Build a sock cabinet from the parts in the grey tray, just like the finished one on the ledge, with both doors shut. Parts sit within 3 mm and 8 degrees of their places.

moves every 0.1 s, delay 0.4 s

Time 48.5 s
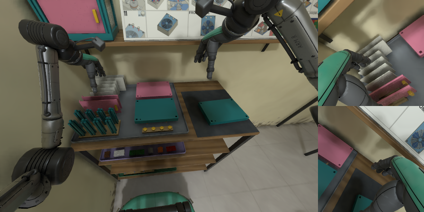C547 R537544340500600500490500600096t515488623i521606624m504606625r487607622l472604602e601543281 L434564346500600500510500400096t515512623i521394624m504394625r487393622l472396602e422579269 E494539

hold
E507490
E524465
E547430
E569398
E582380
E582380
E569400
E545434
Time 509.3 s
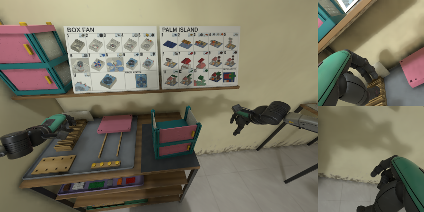C538 R594605342493600502529500596044t515506625i515587625m506543575r490540566l479539560e624536241 L381604339492589545514546412013t515467625i524439625m506439625r490460566l479461560e368537221 E494536

hold
hold
hold
hold
B505507493
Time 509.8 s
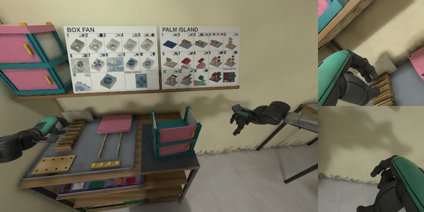C538 R594605342493600502529500596044t515506625i515587625m506543575r490540566l479539560e624536241 L377605340492588546515547413013t515467625i524439625m506439625r490460566l479461560e368538221 E494536

B512519483
B519529474
B519530473
B515523479
hold
hold
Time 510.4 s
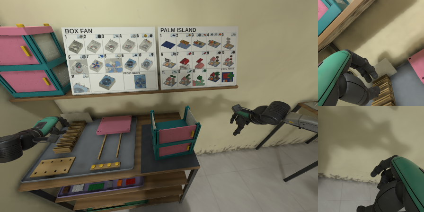C538 R593606342493600503529500596044t515506625i515587625m506543575r490540566l479539560e620536241 L376604340491588547514547413013t515467625i524439625m506439625r490460566l479461560e363538225 E494536

hold
hold
hold
hold
hold
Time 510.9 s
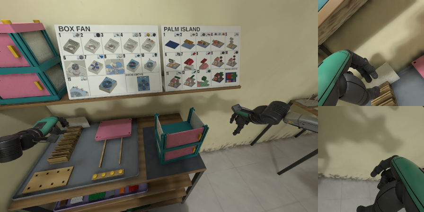C538 R594605342494600502529500596044t515506625i515587625m506543575r490540566l479539560e624536241 L377605340492588546515547413013t515467625i524439625m506439625r490460566l479461560e368538221 E494536

hold
hold
hold
L495503506
L488507513
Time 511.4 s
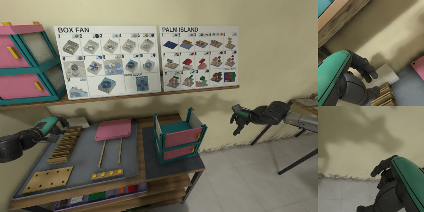C538 R594605341494600502529500596044t515506625i515587625m506543575r490540566l479539560e624536241 L377606340492588546515547413013t515467625i524439625m506439625r490460566l479461560e368538221 E494536

L480510523
L473511530499500500500
L470513535
L470513537499500499500
L473513534
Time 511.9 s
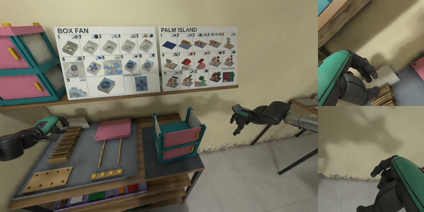C538 R594605342493600502529500596044t515506625i515587625m506543575r490540566l479539560e624536241 L373608345492588546515547413013t515467625i524439625m506439625r490460566l479461560e368538226 E494536

L477510532
L481509527
L484507525
L485507523
L487506522
